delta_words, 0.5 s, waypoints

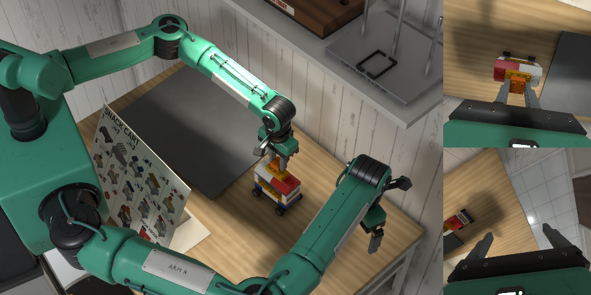R 236 1259 762, 0 100 0, 43 0 -90, 110. L 70 1407 1078, 1 100 0, -69 0 73, 31. Base. Camera 1580, -5 78 63, 100 6 0

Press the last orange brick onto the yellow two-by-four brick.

R right 0 tipaway 0 L left 1 away 1 close 30 B500500500
